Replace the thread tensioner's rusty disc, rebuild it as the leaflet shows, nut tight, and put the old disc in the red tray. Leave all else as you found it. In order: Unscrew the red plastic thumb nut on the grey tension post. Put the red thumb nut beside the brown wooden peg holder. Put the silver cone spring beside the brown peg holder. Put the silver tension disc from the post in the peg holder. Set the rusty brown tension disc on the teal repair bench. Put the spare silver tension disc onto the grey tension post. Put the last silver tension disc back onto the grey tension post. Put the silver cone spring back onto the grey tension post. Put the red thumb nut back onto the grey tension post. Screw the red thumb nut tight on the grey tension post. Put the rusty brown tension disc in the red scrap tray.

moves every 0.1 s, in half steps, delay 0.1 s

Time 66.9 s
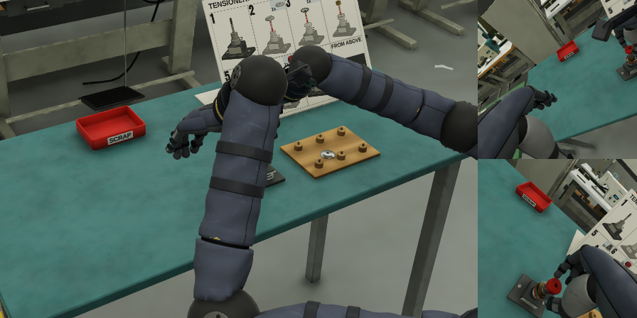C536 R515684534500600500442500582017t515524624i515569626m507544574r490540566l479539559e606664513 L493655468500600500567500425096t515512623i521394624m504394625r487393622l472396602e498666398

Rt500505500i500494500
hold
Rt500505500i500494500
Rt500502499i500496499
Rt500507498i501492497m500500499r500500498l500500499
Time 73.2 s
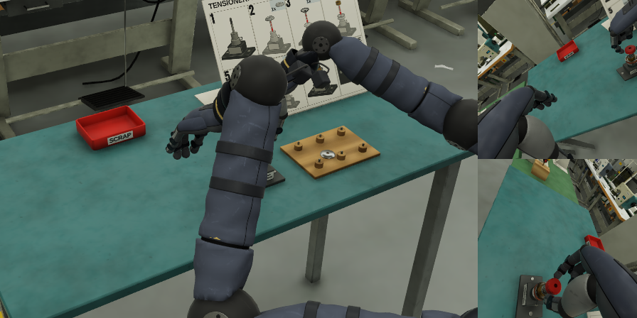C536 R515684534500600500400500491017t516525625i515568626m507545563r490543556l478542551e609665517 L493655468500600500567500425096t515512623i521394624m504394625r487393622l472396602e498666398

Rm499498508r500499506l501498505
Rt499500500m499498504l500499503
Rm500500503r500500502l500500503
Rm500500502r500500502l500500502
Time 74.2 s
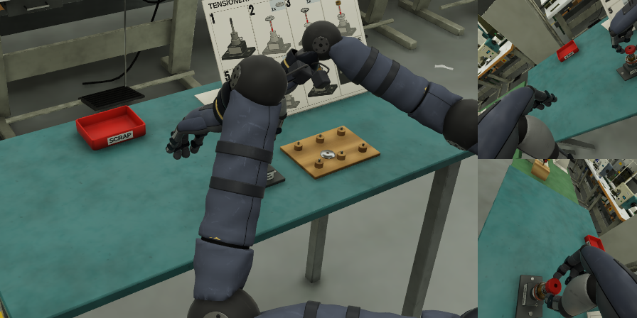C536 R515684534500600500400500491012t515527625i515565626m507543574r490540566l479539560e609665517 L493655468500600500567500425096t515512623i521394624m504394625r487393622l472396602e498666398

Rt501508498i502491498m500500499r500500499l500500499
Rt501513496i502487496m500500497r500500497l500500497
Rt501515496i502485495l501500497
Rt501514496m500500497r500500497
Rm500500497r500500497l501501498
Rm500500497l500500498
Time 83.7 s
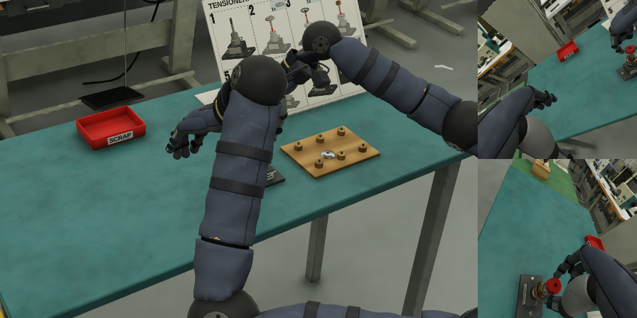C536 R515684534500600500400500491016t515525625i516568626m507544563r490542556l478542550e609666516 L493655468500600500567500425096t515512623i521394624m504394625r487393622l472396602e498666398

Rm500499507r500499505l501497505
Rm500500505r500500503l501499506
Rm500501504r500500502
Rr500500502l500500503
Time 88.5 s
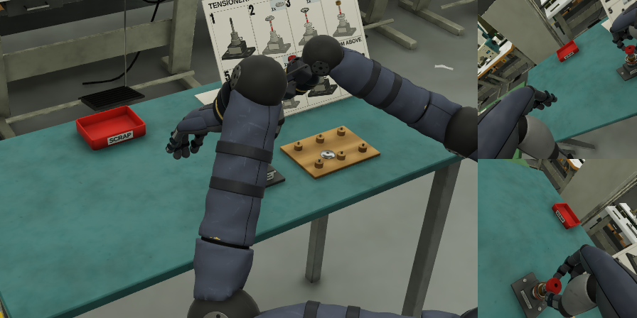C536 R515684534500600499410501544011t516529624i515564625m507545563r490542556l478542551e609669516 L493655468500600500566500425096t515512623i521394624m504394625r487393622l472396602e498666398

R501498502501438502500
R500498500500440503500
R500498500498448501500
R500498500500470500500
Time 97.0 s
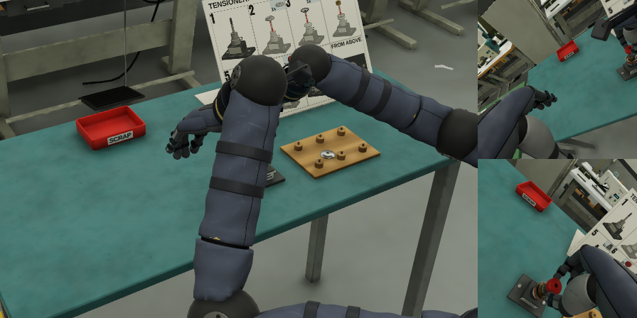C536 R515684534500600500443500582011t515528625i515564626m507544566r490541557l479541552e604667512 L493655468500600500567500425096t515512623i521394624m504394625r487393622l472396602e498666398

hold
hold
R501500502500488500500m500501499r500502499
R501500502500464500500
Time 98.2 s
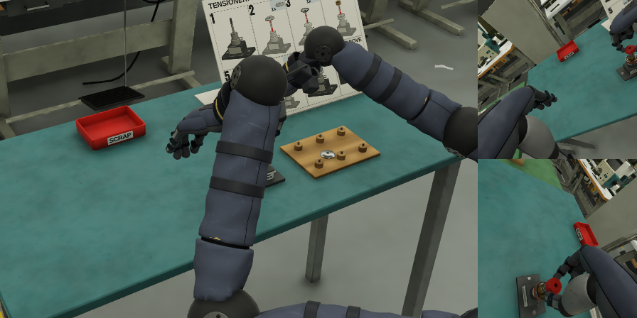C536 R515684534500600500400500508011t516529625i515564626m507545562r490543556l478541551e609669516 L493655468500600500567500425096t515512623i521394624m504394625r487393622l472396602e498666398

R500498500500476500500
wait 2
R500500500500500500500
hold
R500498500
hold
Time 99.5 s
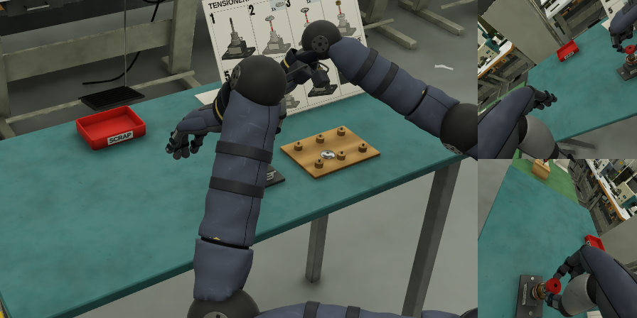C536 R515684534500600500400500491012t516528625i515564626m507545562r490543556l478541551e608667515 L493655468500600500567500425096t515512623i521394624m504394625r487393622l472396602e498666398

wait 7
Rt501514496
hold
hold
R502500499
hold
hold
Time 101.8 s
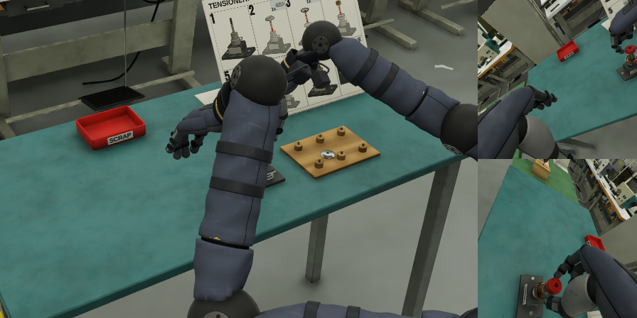C536 R516684534500600500400500491017t516525625i515568626m507545562r490543556l478541551e608667515 L493655468500600500567500425096t515512623i521394624m504394625r487393622l472396602e498666398

Rt499501500m500500506r500499505l500499504
Rm500500504
Rm499501504r500500502l501500502
Rm499500502r500500502
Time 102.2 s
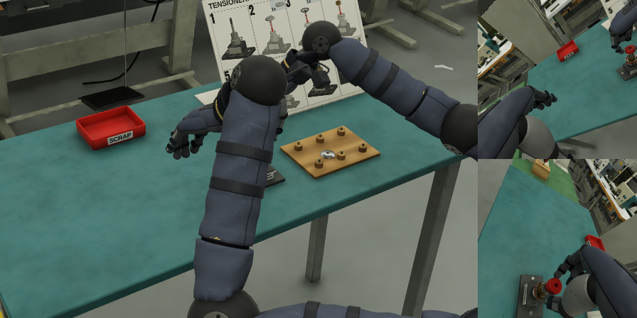C536 R516684534500600500400500491016t515525625i515569626m507544569r490541561l478540556e608667515 L493655468500600500567500425096t515512623i521394624m504394625r487393622l472396602e498666398

Rm500500502r500500502
R500500500500514500500m500500502r500500502l500500502
R500500500500538500500i500499500r500500502
R500500500500556500500m500500502l500500502
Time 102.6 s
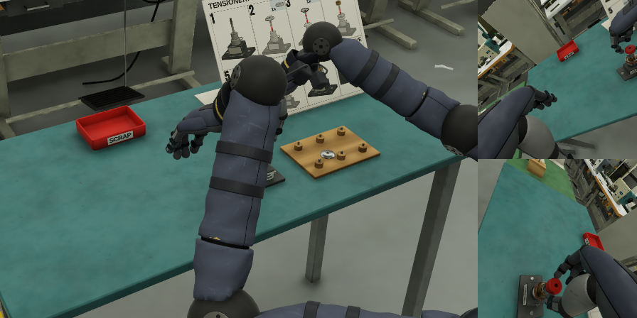C536 R515684534500600500400500499016t515525625i515569626m506544572r490541564l479540558e608667515 L493655468500600500567500425096t515512623i521394624m504394625r487393622l472396602e498666398

R500500500500560500500i500499499r500499501
R500500500500560500500r500499501
R500500500500562500500m500499501
R500498500500562500500
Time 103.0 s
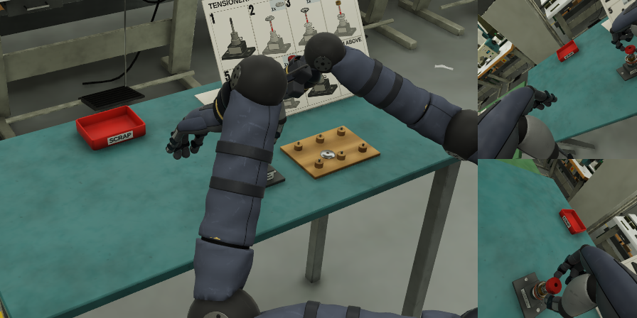C536 R516684534500600500410500544016t515525625i515568625m506544574r490540566l478540559e609671516 L493655468500600500567500425096t515512623i521394624m504394625r487393622l472396602e498666398

R500498500500560500500
R499498498500560500500
R499500498499548498500
R500500500
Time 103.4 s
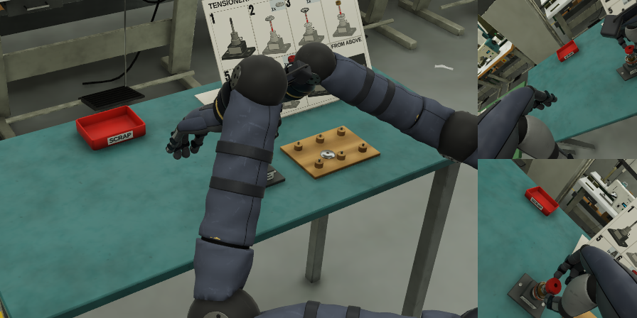C536 R515684534500600499438500579015t515525625i515568625m506543574r490540566l478540559e605669513 L493655468500600500567500425096t515512623i521394624m504394625r487393622l472396602e498666398

R501500502502504499500
R501500502
R500500500500500500500
hold
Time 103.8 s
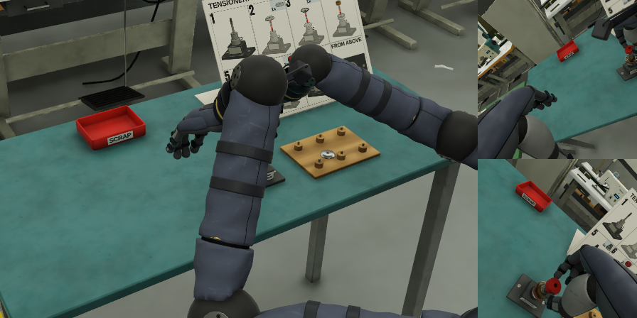C536 R515684534500600500443500582015t515525625i515568625m506543574r490540566l478540559e604668511 L493655468500600500567500425096t515512623i521394624m504394625r487393622l472396602e498666398

hold
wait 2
Rt500506499i500496500
hold
Rt500501500i500496500
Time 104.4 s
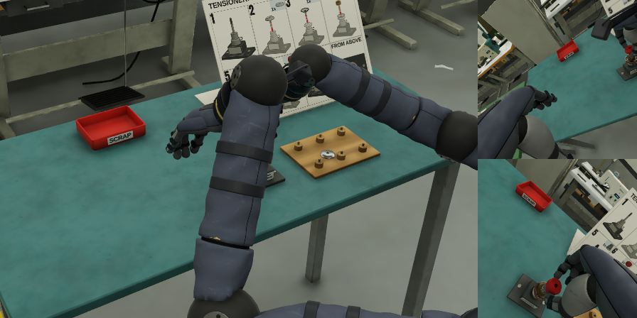C536 R515684534500600499443501582014t515526625i515567625m506543574r490540566l478540559e604668511 L493655468500600500567500425096t515512623i521394624m504394625r487393622l472396602e498666398

Rt500502500i500499500
Rt501507498i501494498m500500499r500500499l501500499
Rt501512497i501490497m500500497r500500497l501500497
Rt501514496i502488496
Rm500500497r500500497l500500497
Ri502489497m500500497r500500497l500500498
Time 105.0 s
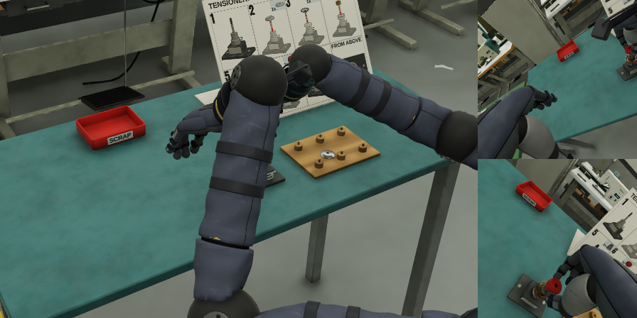C536 R515684534500600499443501582011t515528624i515564625m507543572r490540563l479540557e604668511 L493655468500600500567500425096t515512623i521394624m504394625r487393622l472396602e498666398

Rm500500497l500500498
Rm500500497r500500497l501501498
R500498500
Rm500500497r500501497l500501498
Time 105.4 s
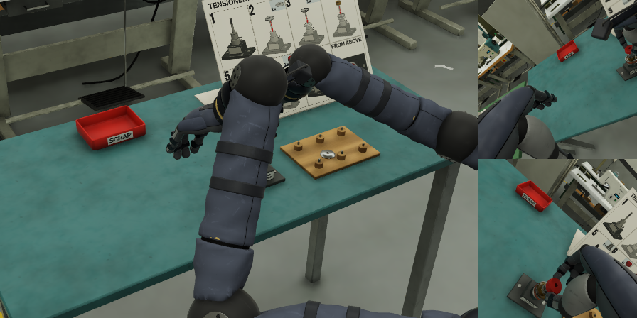C536 R515684534500600499443501582011t515528624i516564625m507543568r490540560l479540554e604668511 L493655468500600500567500425096t515512623i521394624m504394625r487393622l472396602e498666398

hold
Rm500500497l500500498
hold
Rm500501498r499501499l500501499
hold
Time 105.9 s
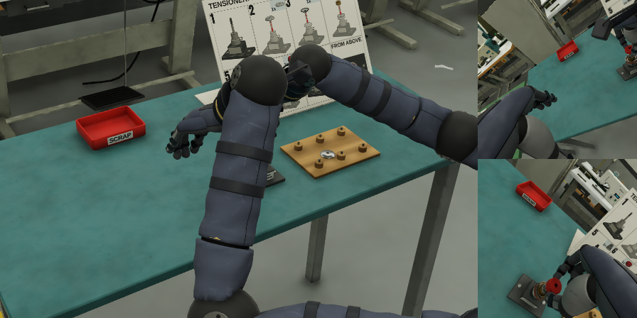C536 R515684534500600499443501582011t515528624i516564625m507544564r490541557l479541551e604668511 L493655468500600500567500425096t515512623i521394624m504394625r487393622l472396602e498666398

R500498500500496500500
R500498500500474500500m500501499r500502499
R500500500500452500500
R500500500500440500500
R500498500500438500500
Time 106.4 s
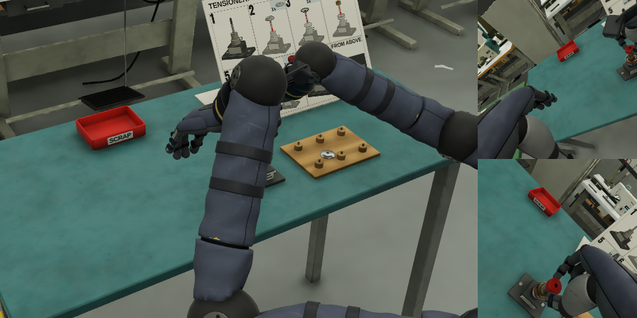C536 R515684534501600500428501570012t515528624i516564625m507545562r490543556l478542551e606670513 L493655468500600500567500425096t515512623i521394624m504394625r487393622l472396602e498666398

R502498499498440501500
R503500500498440501500
R500498500500438500500
R500498500501438502500
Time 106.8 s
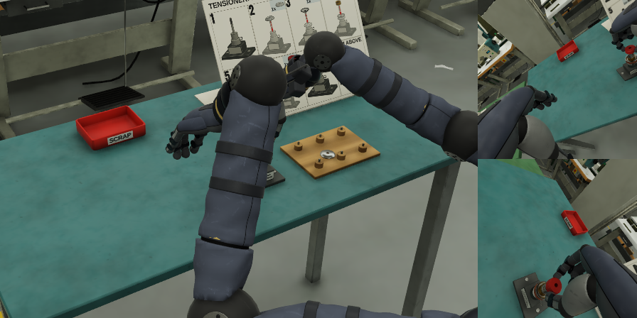C536 R516684534501600499405501530011t515529624i516564625m507545562r490543556l478542551e609671516 L493655468500600500567500425096t515512623i521394624m504394625r487393622l472396602e498666398

R500498500500444503500
R500498500500466500500
R500500500500488500500
hold
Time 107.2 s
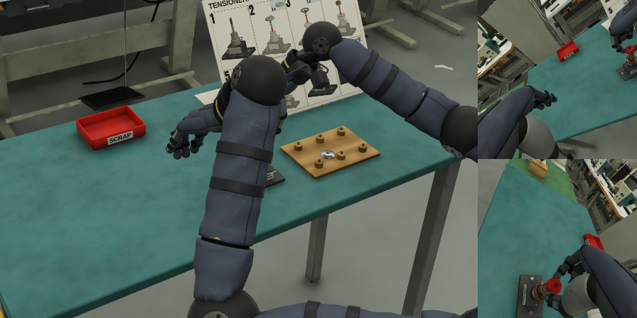C536 R515684534500600500400500492011t516529624i516564625m507545562r490543556l478542551e607667515 L493655468500600500567500425096t515512623i521394624m504394625r487393622l472396602e498666398

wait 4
R500498500
hold
R500496500
hold
hold
R500500500
hold
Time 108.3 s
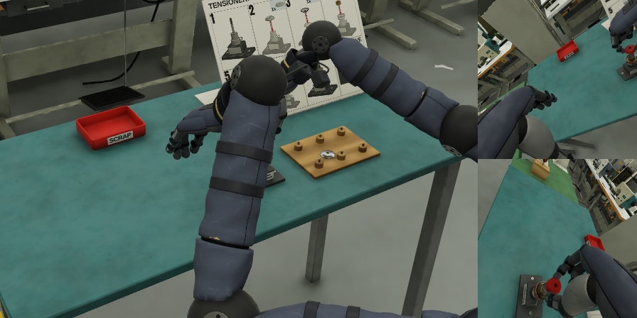C536 R515684534500600500400500491011t516529624i516564625m507545562r490543556l478542551e607667515 L493655468500600500567500425096t515512623i521394624m504394625r487393622l472396602e498666398

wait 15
Rt500507498i500494498
Rt500501500i500499500
Rt500499500i500501500
Rt500499500i500502500
Ri500501500
hold
hold
hold
R500500500500512500500
R500500500500536500500
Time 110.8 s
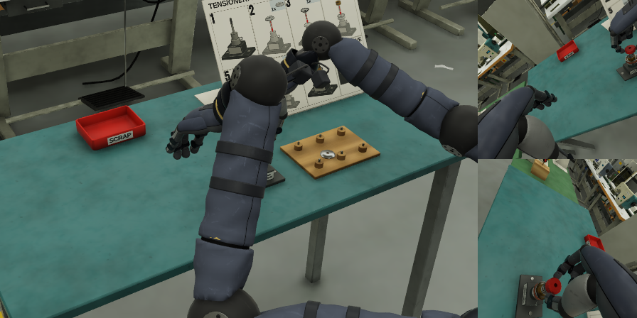C536 R515684534500600500400500491015t516526624i515567625m507545562r490543556l478542551e607667515 L493655468500600500567500425096t515512623i521394624m504394625r487393622l472396602e498666398

R502500499500554500500
R502502499500560500500
R500500500500560500500
R500500500499562498500
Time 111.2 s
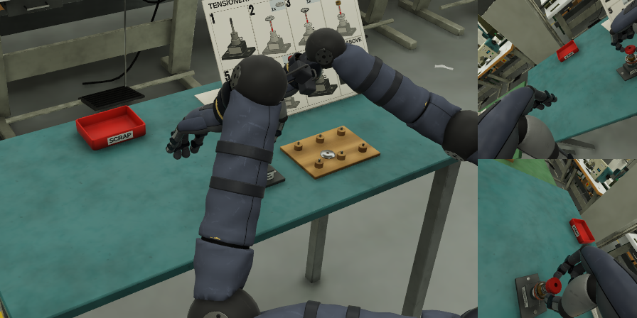C536 R516684534500600500404500526015t515526624i515567625m507545562r490543556l478542551e609671516 L493655468500600500567500425096t515512623i521394624m504394625r487393622l472396602e498666398

R499500498499562498500
R499500498500560500500
R500500500502560499500
R500498500502550499500
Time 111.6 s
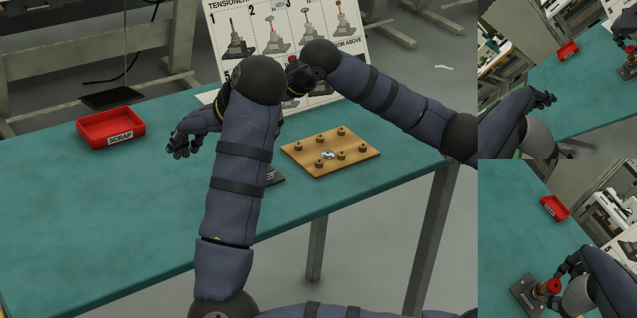C536 R515684534500600499426500567015t515526624i515567625m507545562r490543556l478542551e606671513 L493655468500600500567500425096t515512623i521394624m504394625r487393622l472396602e498666398

R500498500500526500500
hold
hold
hold
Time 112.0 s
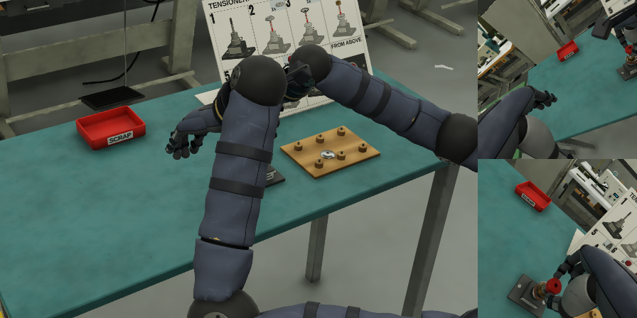C536 R515684534500600499443500582015t515526624i515567625m507545562r490543556l478542551e603669511 L493655468500600500567500425096t515512623i521394624m504394625r487393622l472396602e498666398

R500500497
hold
hold
Rt500503500i500497500m500498512r500497510l501497509
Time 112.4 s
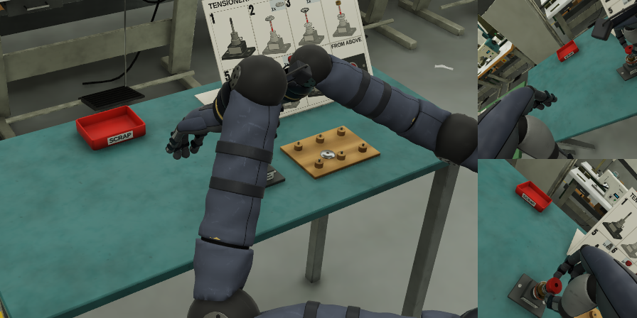C536 R515684533500600499443500582015t515526624i515567625m507545562r490543556l478542551e603669511 L493655468500600500567500425096t515512623i521394624m504394625r487393622l472396602e498666398

Rt500505500i500496500
Ri500501500
Rt500503499i501497499l500500501
Rt500508498i501491498m500501498r500500498l500501498
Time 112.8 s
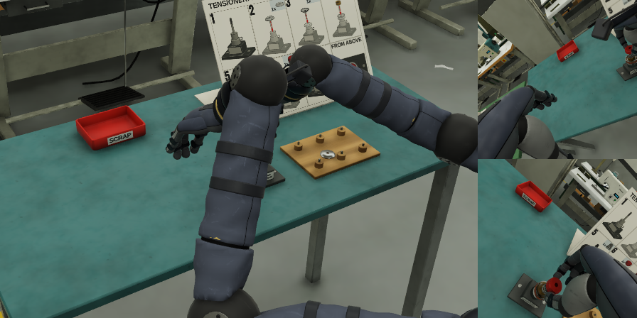C536 R516684533500600499443500582012t515528625i515566626m507543574r490540565l479539560e603669511 L493655468500600500567500425096t515512623i521394624m504394625r487393622l472396602e498666398

Rt501512496i502486496m500500497r500500497l501500497
Rm500500497r500500497l501500497
Rt501513497m500500497r500500497
Rm500500497r500500497l500500498
Rm500500497r500500497l500500498
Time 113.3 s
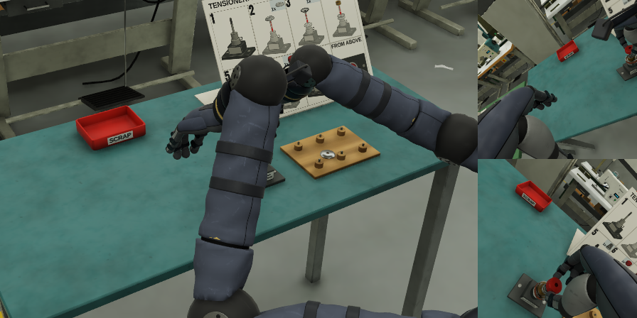C536 R516684534500600499443500582010t515529624i516565625m507544570r490540562l479539556e603669511 L493655468500600500567500425096t515512623i521394624m504394625r487393622l472396602e498666398

hold
Rm500500497r500501497l501501498
hold
Rm500500497r500501498l500501498
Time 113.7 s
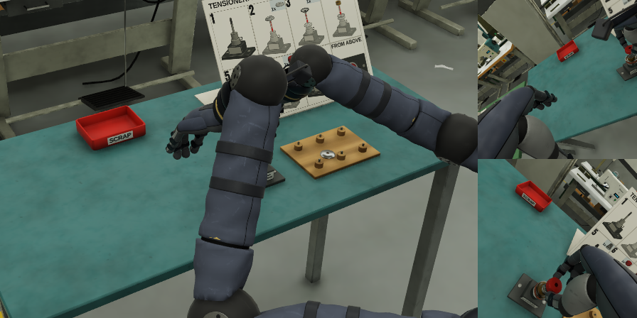C536 R516684534500600499443501582010t515529624i516565625m507544566r490541558l479540553e603669511 L493655468500600500567500425096t515512623i521394624m504394625r487393622l472396602e498666398

hold
hold
R500500500500488500500m500501498r500501499l500501499
R500500500500464500500
R500500500500446500500
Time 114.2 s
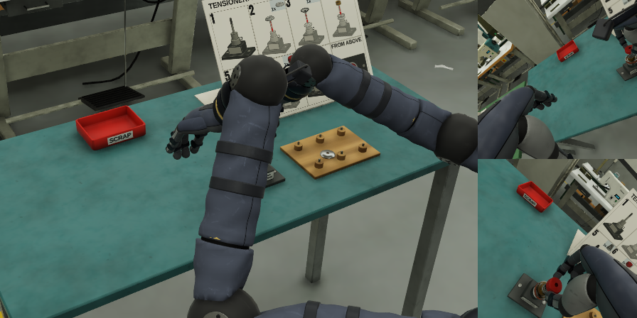C536 R515684534500600499440501580010t515529624i516565625m507544564r490541557l479541552e604670511 L493655468500600500567500425096t515512623i521394624m504394625r487393622l472396602e498666398

R501500502500440500500r499501499
R501500502500438500500
R501500502501438502500
R501500502500440503500
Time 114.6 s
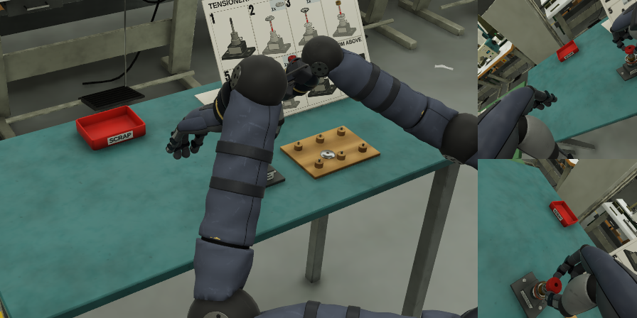C536 R516684534501600500412501547011t516529624i516565625m507545562r490542556l478541551e608671515 L493655468500600500566500425096t515512623i521394624m504394625r487393622l472396602e498666398

R501500502498440501500
R500500500500438500500
R500500500500450500500
R500498500500476500500
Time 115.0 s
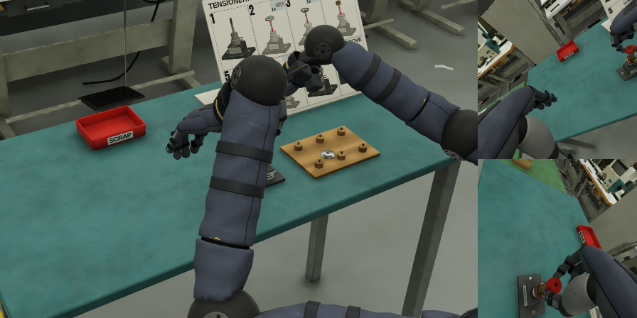C536 R516684534500600500400500502011t516529625i516565625m507545562r490543556l478541551e608669515 L493655468500600500567500425096t515512623i521394624m504394625r487393622l472396602e498666398

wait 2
R500500500500500500500
hold
R500498500
hold
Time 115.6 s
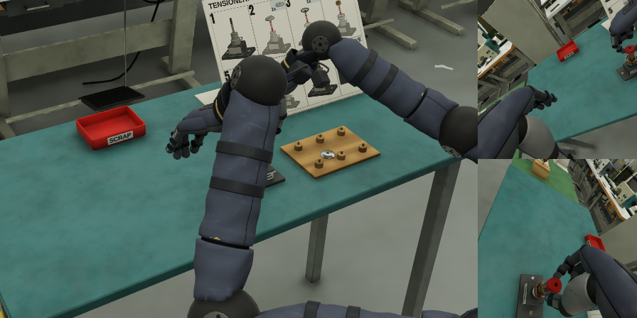C536 R516684534501600500400501491011t516529625i516565625m507545562r490543556l478541551e607668514 L493655468500600500567500425096t515512623i521394624m504394625r487393622l472396602e498666398

R500496500
hold
R500500500t499512496
hold
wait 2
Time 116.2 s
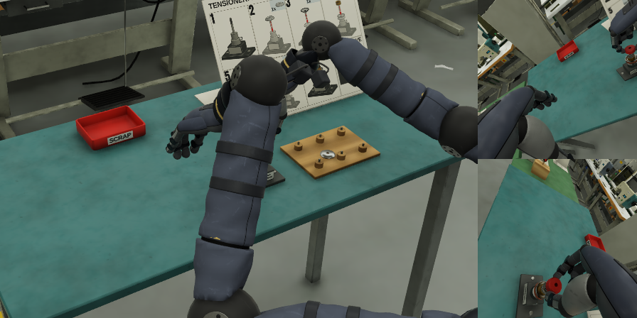C536 R516684534500600500400500492011t516529624i516565625m507545562r490543556l478541551e607668514 L493655468500600500567500425096t515512623i521394624m504394625r487393622l472396602e498666398

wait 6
R502498499
hold
hold
hold
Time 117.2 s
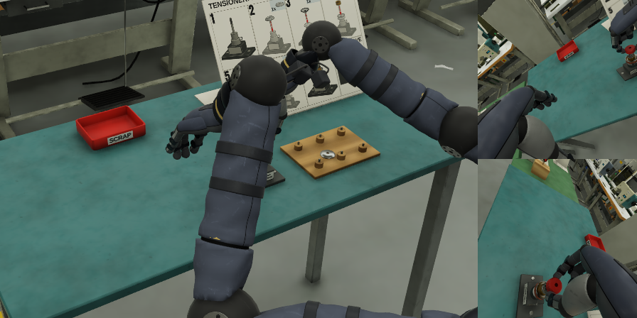C536 R516684534500600500400500492011t515529624i516565625m507545562r490543556l478541551e607668514 L493655468500600500567500425096t515512623i521394624m504394625r487393622l472396602e498666398

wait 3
Rt501509498i501491498
Rt500503500i500497500
Rt500499500i500501500
R500500500t500498500i500502500
hold
hold
Ri500499500
Rt500499500m500499502r500499502l500499502
Rm500499505r500500503
Rm500499505r500500503
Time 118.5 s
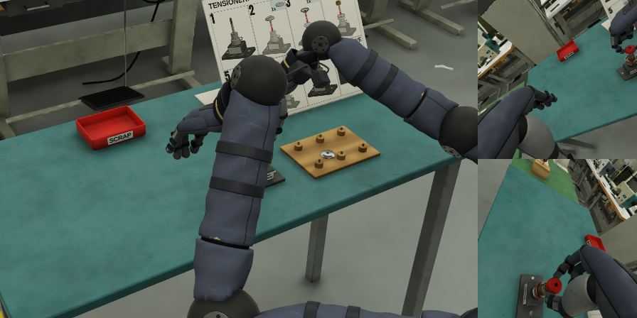C536 R516684534500600500400500492014t515527624i515567625m507544563r490542556l478541552e607668514 L493655468500600500567500425096t515512623i521394624m504394625r487393622l472396602e498666398

Rr500500502l500500502
hold
Rr500499501l501500501
Rr500499501
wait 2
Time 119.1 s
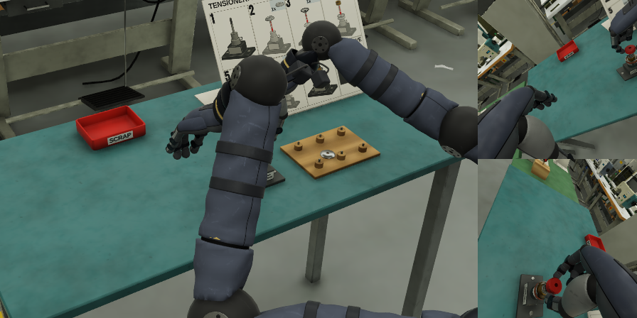C536 R516684534500600500400500491014t515526624i515567625m507543568r490541560l478540555e607668514 L493655468500600500567500425096t515512623i521394624m504394625r487393622l472396602e498666398

hold
R500498500500506500500
R500498500500528500500
R501500502500550500500
R503502500500560500500i500501500m500500502r500500501l500499501
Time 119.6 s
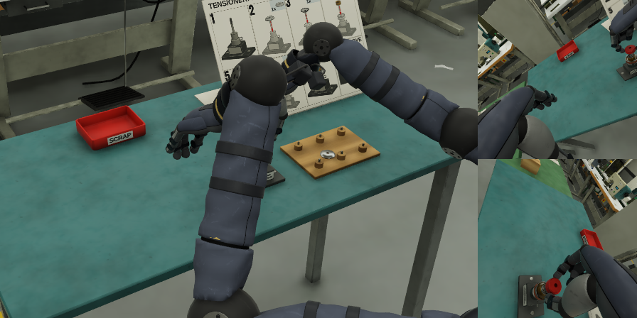C536 R515684534500600500400501506014t515526624i516567625m507543568r490541560l478540555e608669515 L493655468500600500567500425096t515512623i521394624m504394625r487393622l472396602e498666398

R500500500500562500500
R499500498500562500500
R499500498499560498500m500500501r500500501l501500501
R500500500499560498500m499500502r500500502l501500502
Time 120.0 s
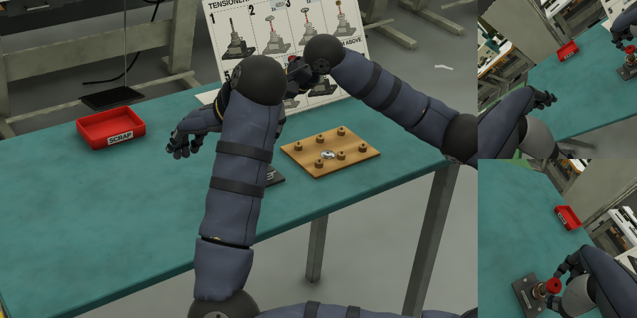C536 R516684534500600499414500550015t515526624i516568625m507543569r490541561l478540556e608672515 L493655468500600500567500425096t515512623i521394624m504394625r487393622l472396602e498666398

R500498500502560499500
R500498500502556499500m500500502r500500502l500500502
R500498500500534500500m500500502r500500502l500500502
R500500500m500500502r500500502
